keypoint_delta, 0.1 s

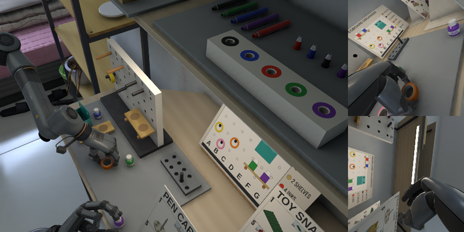R -151 742 335, 98 1 -20, 14 -77 63, 27, tips 17 25 123, 26 69 125, 6 68 125, -13 40 67. L -234 894 630, 2 100 0, -100 2 5, 25, tips 17 -17 123, 26 -72 125, 6 -44 74, -13 -40 66. Camera 921, 0 73 69, 100 0 0

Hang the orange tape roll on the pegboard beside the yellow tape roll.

R500500500501497503499504497t500499500i500500500m500500500r500500500 L500500500516500499484500501t501488499i499512497m500500497r500500497
